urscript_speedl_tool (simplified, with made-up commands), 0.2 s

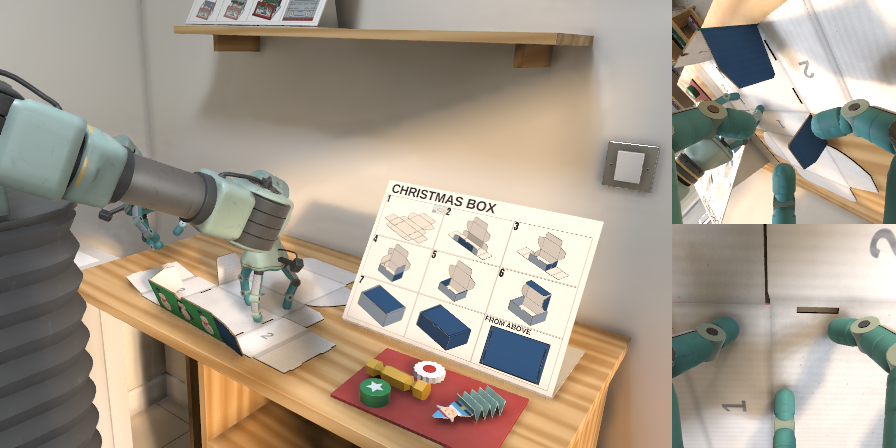R -130 523 1061, -1 100 0, -94 -1 -34, 73, tips 0 -45 147, 38 22 146, -38 22 146. L -365 436 1195, 53 71 -47, -53 71 47, 44, tips 0 30 133, 26 -15 133, -26 -15 133. Base. Camera 540, 1 31 95, 100 -3 0

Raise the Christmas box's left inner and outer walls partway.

right: speedl(in_tool([0.000, 0.000, 0.000, 0.00, 0.00, 0.00]), a=5)
right: rq_move(109)
right: set_thumb([0.000, 0.000, 0.000])
right: set_index([0.005, 0.000, 0.001])
right: set_middle([0.000, 0.000, 0.000])
left: speedl(in_tool([0.000, 0.000, 0.000, 0.00, 0.00, 0.00]), a=5)
left: rq_move(177)
left: set_thumb([0.000, 0.000, 0.000])
left: set_index([0.000, 0.000, 0.000])
left: set_middle([0.000, 0.000, 0.000])
set_base([0.000, 0.000, 0.00])
